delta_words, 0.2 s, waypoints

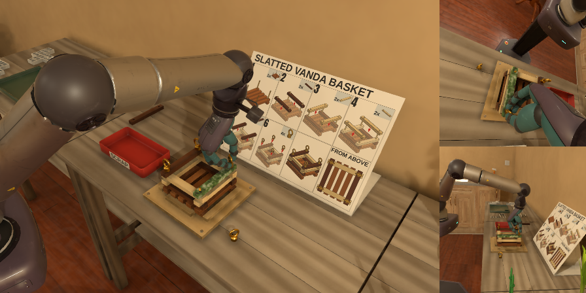R 19 559 673, 37 89 26, -81 44 -39, 5, tips 16 38 124, 24 57 126, 6 59 125, -10 43 56, -22 42 51. Base. Camera 672, 0 61 79, 100 1 0

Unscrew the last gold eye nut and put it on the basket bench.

R right 1 down 1 cw 1 tipright 1 close 5t498513495i498492497m500494497r500500500l500500500 B500500500
